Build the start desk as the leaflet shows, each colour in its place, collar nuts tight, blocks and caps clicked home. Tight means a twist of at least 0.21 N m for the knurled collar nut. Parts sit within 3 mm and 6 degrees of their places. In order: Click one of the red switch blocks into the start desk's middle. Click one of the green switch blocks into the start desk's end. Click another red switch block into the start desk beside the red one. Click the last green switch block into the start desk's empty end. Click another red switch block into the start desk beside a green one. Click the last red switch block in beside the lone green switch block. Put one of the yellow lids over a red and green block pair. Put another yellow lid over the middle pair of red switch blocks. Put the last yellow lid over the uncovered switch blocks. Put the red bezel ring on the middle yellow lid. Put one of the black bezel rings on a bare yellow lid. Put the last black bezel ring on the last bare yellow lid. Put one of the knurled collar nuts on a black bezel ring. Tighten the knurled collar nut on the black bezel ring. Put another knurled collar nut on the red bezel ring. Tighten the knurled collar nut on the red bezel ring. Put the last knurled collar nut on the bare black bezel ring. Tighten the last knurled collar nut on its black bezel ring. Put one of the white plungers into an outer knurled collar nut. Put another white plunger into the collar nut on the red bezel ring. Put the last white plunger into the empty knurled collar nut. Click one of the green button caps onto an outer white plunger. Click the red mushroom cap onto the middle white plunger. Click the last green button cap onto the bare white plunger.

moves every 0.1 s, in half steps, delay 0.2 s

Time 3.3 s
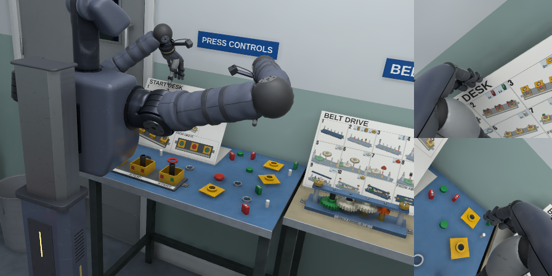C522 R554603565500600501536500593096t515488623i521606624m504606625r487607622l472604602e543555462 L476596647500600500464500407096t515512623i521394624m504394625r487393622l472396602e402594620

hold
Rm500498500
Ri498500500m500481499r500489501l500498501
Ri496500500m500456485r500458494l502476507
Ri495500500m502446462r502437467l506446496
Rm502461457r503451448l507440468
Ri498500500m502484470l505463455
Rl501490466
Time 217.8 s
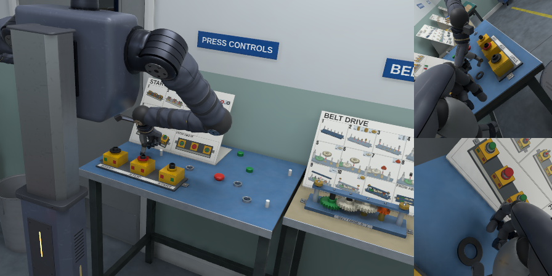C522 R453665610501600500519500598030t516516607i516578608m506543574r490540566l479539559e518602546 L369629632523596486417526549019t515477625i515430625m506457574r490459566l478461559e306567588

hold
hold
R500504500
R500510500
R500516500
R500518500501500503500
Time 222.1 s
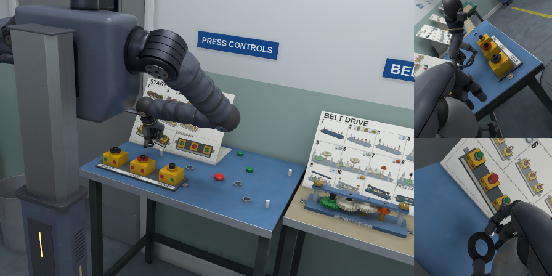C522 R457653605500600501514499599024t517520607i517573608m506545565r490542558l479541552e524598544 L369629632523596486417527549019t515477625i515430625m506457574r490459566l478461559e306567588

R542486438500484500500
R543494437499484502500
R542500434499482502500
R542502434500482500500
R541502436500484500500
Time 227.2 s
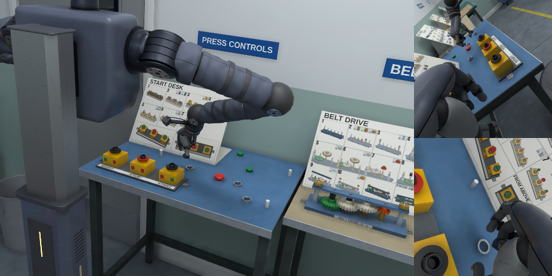C522 R492650582500600500470500595030t516516607i516578607m506543574r490541565l479539559e555569511 L369629632523596486417526549019t515477625i515430625m506457574r490459566l478461559e306567588

R517546532
R509548516500498500500
R504544505
R501536498
R498524499
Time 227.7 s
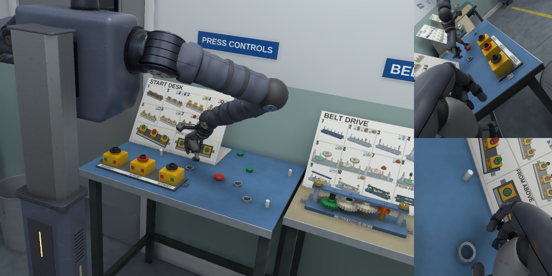C522 R499660594500600500459500591030t516516607i516578607m506543574r490540566l479539559e553570521 L369629632523596486417526549019t515477625i515430625m506457574r490459566l478461559e306567588

R498512499
hold
hold
hold
R501506498
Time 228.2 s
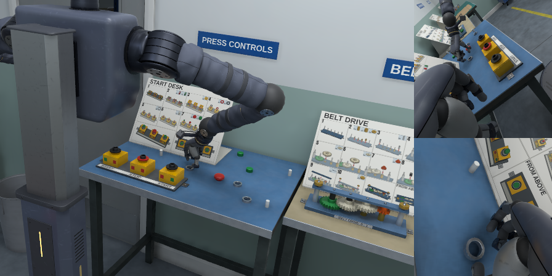C522 R499666594500600500459500591030t516516607i516578607m506543574r490540566l479539559e552574521 L369629632523596486417526549019t515477625i515430625m506457574r490459566l478461559e306567588

R501512498
R498516499
R498516499502500501500
R500516500
R500514500
R500510500
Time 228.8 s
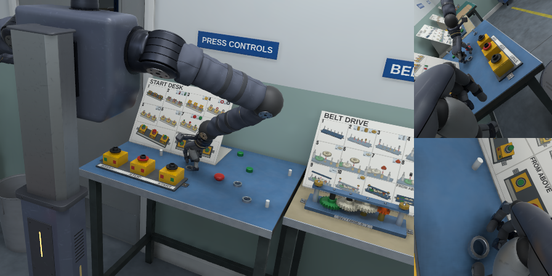C522 R499669594500600500459499591030t516516607i516578607m506543574r490540566l479539559e551576521 L369629632523596486417526549019t515477625i515430625m506457574r490459566l478461559e306567588

R501508498
hold
hold
hold
Rt501505500i501495501
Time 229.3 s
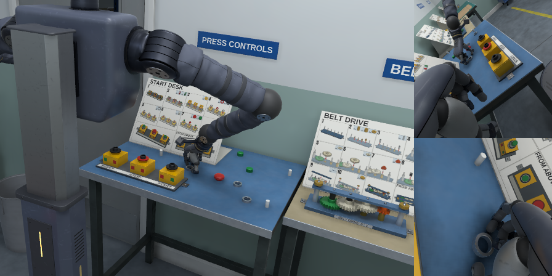C522 R499672594500600501459499591030t516516607i516578607m506543574r490540566l479539559e550577521 L369629632523596486417526549019t515477625i515430625m506457574r490459566l478461559e306567588

hold
Ri500495500
Rt500503500i500495500
Ri500495500
Ri501495500
Rt501501500i501495500
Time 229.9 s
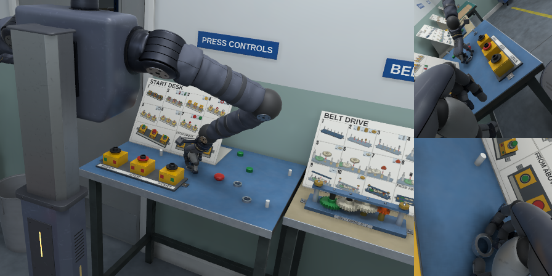C522 R499672594500600501459499591020t517522607i517571608m506543574r490540566l479539559e550577521 L369629632523596486417526549019t515477625i515430625m506457574r490459566l478461559e306567588

Rt501504500i501495500
Rt500502499i500498499
Rt500505498i501496497m500500497r500501498l500500498
Rt500509497i501492496r500500497l501500497
Rm500500497r500500497
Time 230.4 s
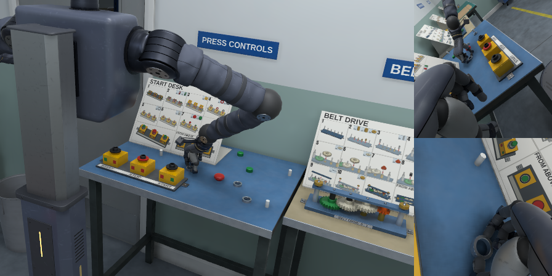C522 R499672594500600501459499591017t517523607i517567608m506543574r490540566l479539559e550577521 L369629632523596486417526549019t515477625i515430625m506457574r490459566l478461559e306567588

Rt501509497i502489496m500500497r500500497l501501498
R498498499i502489496m500500497r500500497l500500498
R498494499m500500497r500500497l500500498
R500490500t500509496m500500497r500500497l500500498
R500486500
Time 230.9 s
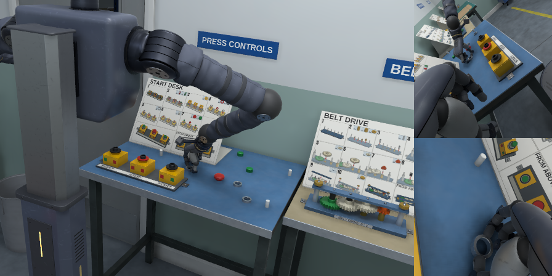C522 R499672594500600501459499591016t517524607i518567608m506543569r490540561l479540555e550577521 L369629632523596486417526549019t515477625i515430625m506457574r490459566l478461559e306567588

R500482500m500500497r500501497l500501498e507482504
R500478500
R502480501
Rm500501498r500501499l500501499
R500498500
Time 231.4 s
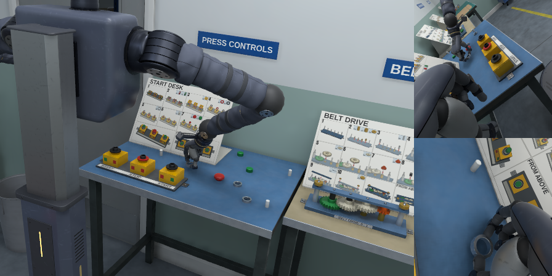C522 R499667594500600501459499591016t517525607i518567608m506543565r490541557l479541552e551574521 L369629632523596486417526549019t515477625i515430625m506457574r490459566l478461559e306567588

hold
Rr499501499
R498490499500496500500
R497474501500488500500
R492462502500480500500
R487454502498472499500
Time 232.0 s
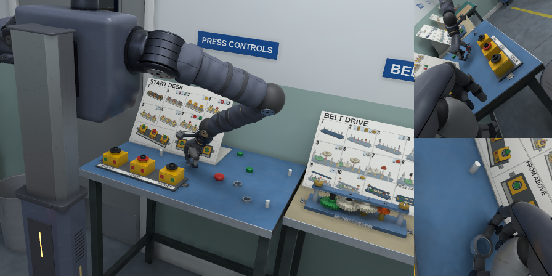C522 R499666594500600501458499591016t517525607i518567608m506544563r490542556l478542551e552573521 L369629632523596486417526549019t515477625i515430625m506457574r490459566l478461559e306567588

R480454503498468499500
R471462503499466502500
R466472500499464502500e488436561
R465478502500464500500e477440569
R465482502498468499500e469444572
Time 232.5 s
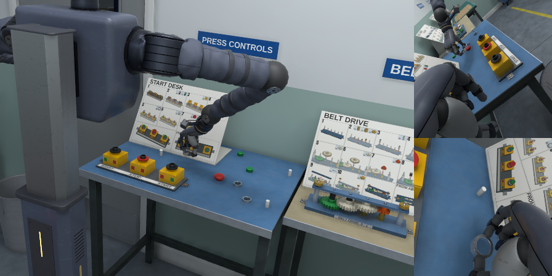C522 R494655594499600500436499577016t517525607i518567608m506544563r490542556l478542551e553557531 L369629632523596486417526549019t515477625i515430625m506457574r490459566l478461559e306567588

R470486505498472499500
R471490503500474500500
R468488501500472500500
R466488500500468500500
R464490499499464502500
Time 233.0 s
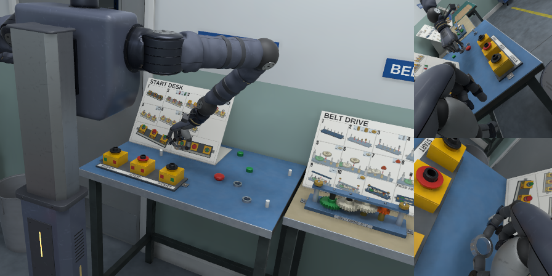C522 R485650595500600500416500555016t517525607i518567608m506544563r490542556l478542551e548547545 L369630632523596486417526549019t515477625i515430625m506457574r490459566l478461559e306566588

R460494499499464502500
R458498498502464501500
R458500498502464501500
R460500499500464500500e478516533
R461498497500464500500
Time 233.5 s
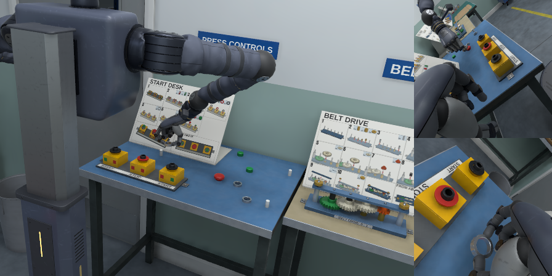C522 R475648595500600500403499525016t517525607i518567608m506544563r490542556l478542551e546555547 L369629632523596486417526549019t515477625i515430625m506457574r490459566l478461559e306566588

R461498497500466500500
R462498498500466500500
R462500498500464500500
R463500501500464500500e461510538
R462500500498466499500
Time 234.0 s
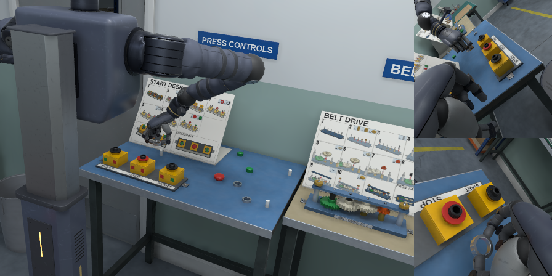C522 R464648595499600500400499491016t517525607i518567608m506544563r490542556l478542551e539560555 L369629632523596486417526549019t515477625i515430625m506457574r490459566l478461559e306567588

R462500500500466500500
R462500498500464500500
R462500498500464500500
R462500498500464500500
R464500499500464500500e453502534
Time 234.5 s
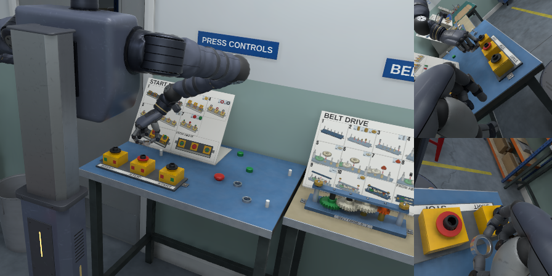C522 R454648595500600500409500458016t517525607i518567608m506544563r490542556l478542551e528563565 L369629632523596486417526549019t515477625i515430625m506457574r490459566l478461559e306567588

R464500499501466498500t499509497i502489495m500501500
R466498500501466498500
R467498498500464500500
R468500497500464500500
R466500496501466498500
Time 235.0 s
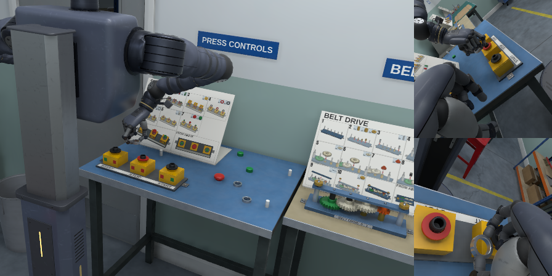C522 R444648594500600500429500430016t517525607i518567608m506545563r490542556l478542551e515565573 L369629632523596486417526549019t515477625i515430625m506457574r490459566l478461559e306567588

R465500497501466498500e443498522
R464500499501464498500
R464502499501464498500e446520512
R465504497500466500500e451532503
R470506497500466500500e450530501
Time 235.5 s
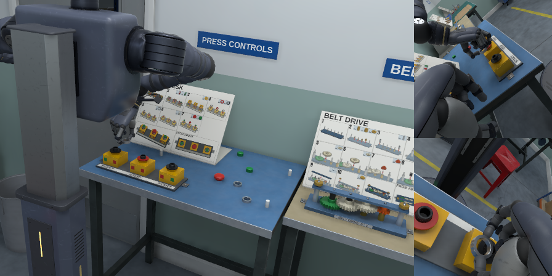C522 R434648594501600500457501410016t516525607i518567608m506545563r490542556l478542551e500566579 L369629632523596486417526549019t515477625i515430625m506457574r490459566l478461559e306567588

R473510499500470500500e451528499
R478516499500474500500e460532495
R485514499503482499500
R494514499503492499500e483520493
R497508501500496500500
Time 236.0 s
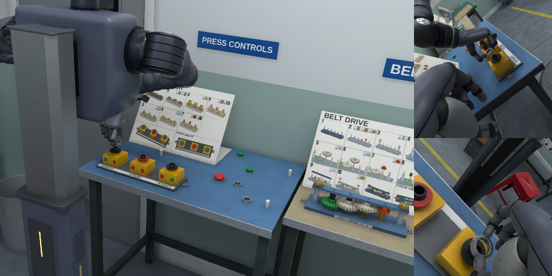C522 R426650594500600500486500401016t516525607i518567608m506545563r490542556l478542551e487575579 L369629632523596486417526549019t515477625i515430625m506457574r490459566l478461559e306567588

R500504500
hold
hold
hold
R501502498501500498500e502512496
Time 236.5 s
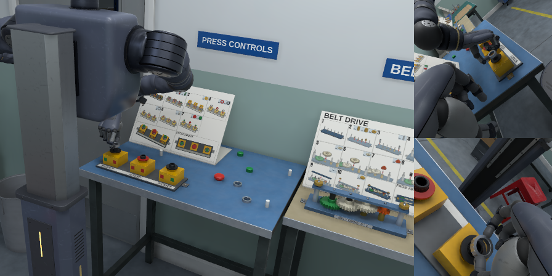C522 R425652594501600501490501400016t516525607i518567608m506545563r490542556l478542551e484577578 L369629632523596486417526549019t515477625i515430625m506457574r490459566l478461559e306567588

R501506498502500496500
R501506498e501516494
R500504500
R501506498e500516491
R500506500
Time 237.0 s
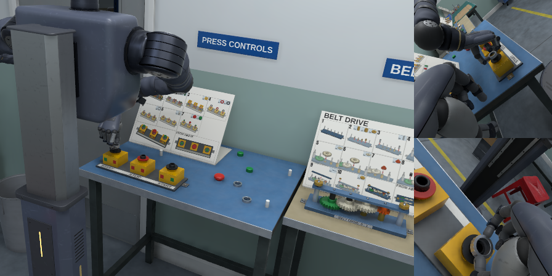C522 R425653594502600502490502401016t516525607i518567608m506545563r490542556l478542551e484580577 L369629632523596486417526549019t515477625i515430625m506457574r490459566l478461559e306567588

R501506498e498514490
R500506500
Re499514493
R500502500
hold
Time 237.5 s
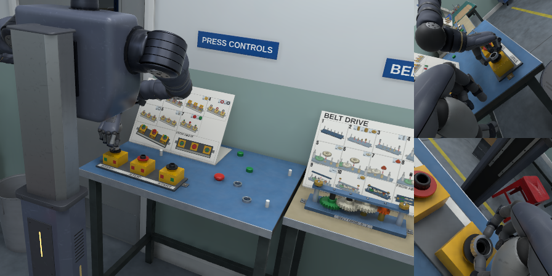C522 R425655593502600502490502401016t516525607i518567608m506545563r490542556l478542551e484583575 L369629632523596486417526549019t515477625i515430625m506457574r490459566l478461559e306567588

hold
hold
R500500500
R500502500e499510493
R500504500
Re499512493
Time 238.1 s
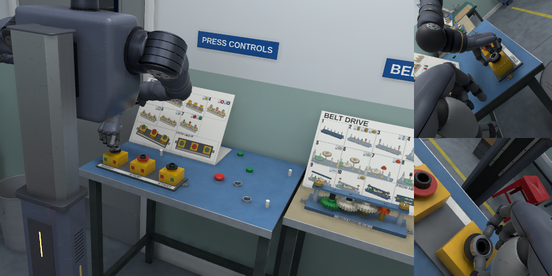C522 R425655593502600502490502401016t516525607i518567608m506545563r490542556l478542551e484585575 L369629632523596486417526549019t515477625i515430625m506457574r490459566l478461559e306567588

hold
R502506501t501509496
hold
hold
R502504501501508498500
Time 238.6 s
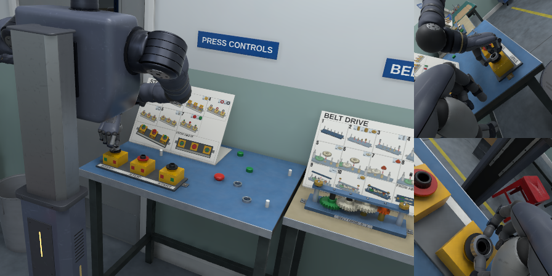C522 R425655594502600502490502400016t516525607i518567608m506545563r490542556l478542551e483587574 L369629632523596486417526549019t515477625i515430625m506457574r490459566l478461559e306567588

R502504501500518500500
R502504501502526501500
R502504501500532500500
R502504501500536500500
R502504501500536500500
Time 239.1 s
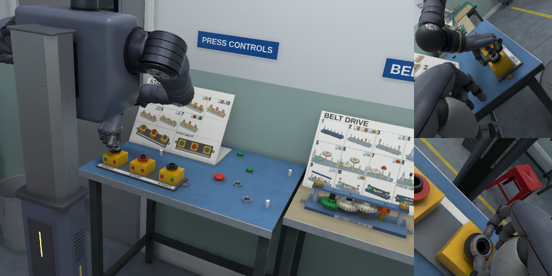C522 R425655594502600502476502403016t517525607i518567608m506545563r490542556l478542551e486588573 L369629632523596486417526549019t515477625i515430625m506457574r490459566l478461559e306567588

R502504501500536500500
R502504501500536500500
R502504501500536500500
R502504501500538500500
R502504501501538498500
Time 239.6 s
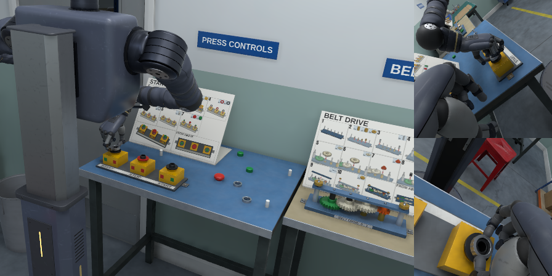C522 R425655594503600501445502416016t517525607i518567608m506545563r490542556l478542551e493591569 L369629632523596486417526549019t515477625i515430625m506457574r490459566l478461559e306567588

R502504501500536500500
R502504501500536500500
R502504501500536500500e527506483
R500504500500536500500
R501504498500536500500
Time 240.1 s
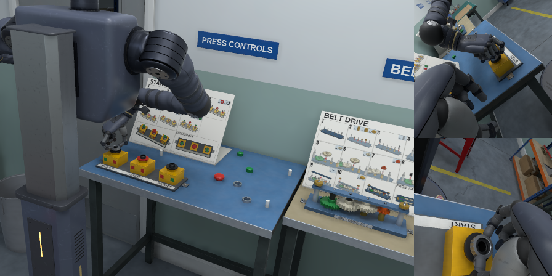C522 R425656594503600500420502440016t517525607i518567608m506545563r490542556l478542551e501595564 L369629632523596486417526549019t515477625i515430625m506457574r490459566l478461559e306567588

R501504498500536500500
R501504498500536500500
R501504498500538500500
R501506498500536500500
R501504498500536500500
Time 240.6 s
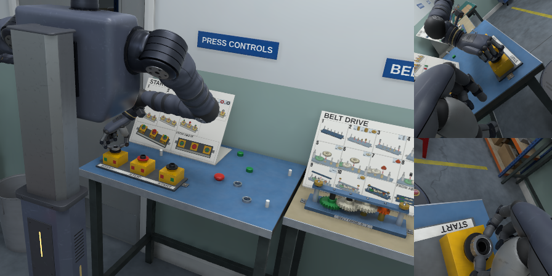C522 R425656594503600499405502470016t517525607i518567608m506545563r490542556l478542551e508597559 L369629632523596486417526549019t515477625i515430625m506457574r490459566l478461559e306567588

R501504498500536500500
R500504500500536500500
R500504500498536499500e515506481
R501504498498536499500
R501504498500536500500
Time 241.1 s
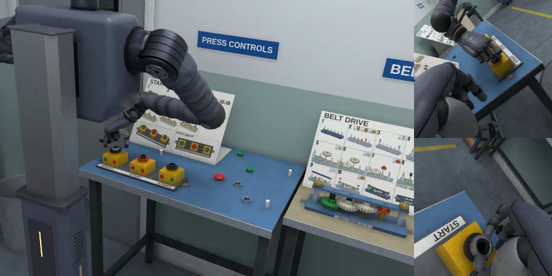C522 R426656594502600498400502503016t517525607i518567608m506545563r490542556l478542551e513599553 L369629632523596486417526549019t515477625i515430625m506457574r490459566l478461559e306567588

R500504500500536500500
R501504498500538500500
R501504498500538500500t502509497
R501504498500536500500
R501504498500536500500
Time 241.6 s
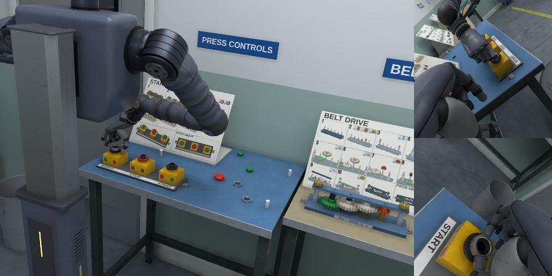C522 R426656594501600498407502537016t516525607i518567608m506545563r490542556l478542551e515603547 L369629632523596486417526549019t515477625i515430625m506457574r490459566l478461559e306567588

R501504498500536500500
R501504498498536499500
R501504498498536499500
R501504498500536500500
R501504498501536498500
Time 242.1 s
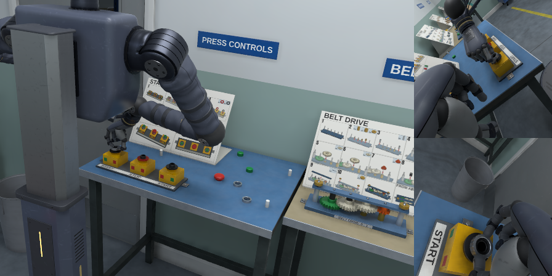C522 R426656594500600497424502565017t518525607i518567608m506545563r490542556l478542551e513609539 L369629632523596486417526549019t515477625i515430625m506457574r490459566l478461559e306567588

R501504498501536498500
R501504498500536500500
R499504497500536500500e475520480
R499504497498536499500
R499504497498536499500
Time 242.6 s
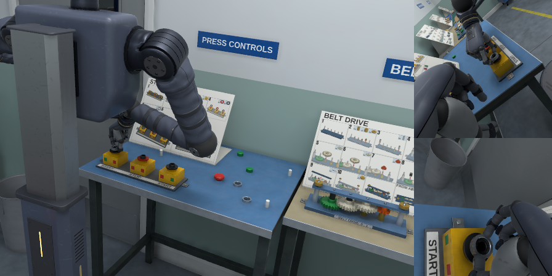C522 R426656594499600497450502587017t518525607i518567608m506545563r490542556l478542551e507616532 L369629632523596486417526549019t515477625i515430625m506457574r490459566l478461559e306567588

R499504497500536500500
R499504497500536500500
R498504499500536500500
R498504499500536500500
R498504499498536499500
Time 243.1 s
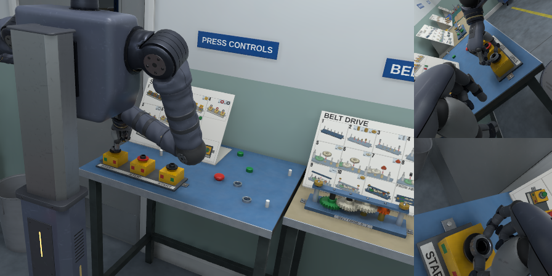C522 R426656594498600497482502598017t517525607i518567608m506545563r490542556l478542551e499620527 L369629632523596486417526549019t515477625i515430625m506457574r490459566l478461559e306567588

R498504499498530499500
R498504499501520498500
R498504499501510498500
R498504499500504500500
hold
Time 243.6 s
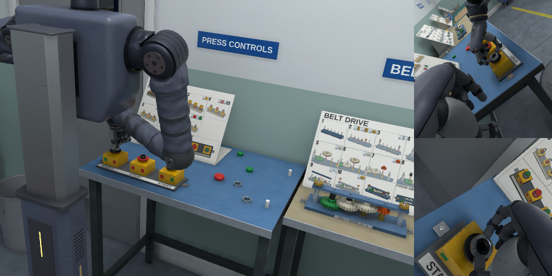C522 R426656593498600498507502600017t517525607i518567608m506545563r490542556l478542551e490623523 L369629632523596486417526549019t515477625i515430625m506457574r490459566l478461559e306567588

hold
Rt501505498i501495498
Rt500501500i500499500
Rt500498500i500501500
Rt500497500i500503500
Rt500496500i500504500
R500502500t499493501i499509500m500499503r500499502l500499502
Rt498494500i498508500m500499506r501497503l500498504
Rt499496500m500500506r500499506l500499503
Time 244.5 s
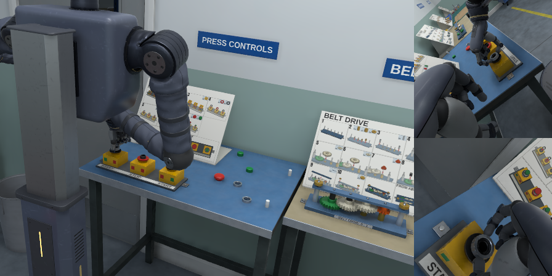C522 R426656594498600498508502600021t517522607i518570608m506545563r490542556l478542551e489624523 L369629632523596486417526549019t515477625i515430625m506457574r490459566l478461559e306567588

Rm500500506r500499504l501498503
Rm500499505l501498503
R500500500500496500500m500499504r500500502l501499503
R501500498500490500500r500500502
R501500498500480500500r500500502e526492511
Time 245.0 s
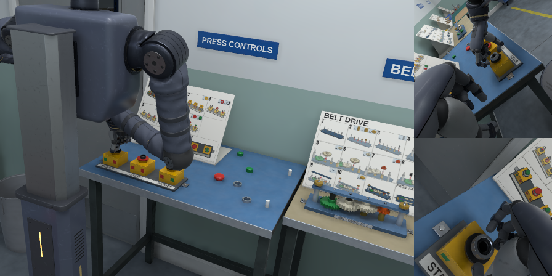C522 R426656594498600498508502600030t516516607i516578608m506544572r490540562l479539556e489624523 L369629632523596486417526549019t515477625i515430625m506457574r490459566l478461559e306567588

R499500502500470500500r500500502l500500501
R499500502500460500500r500500502l500500501
R500500500500452500500
R500500500502448501500l500501501
R500498500502446501500
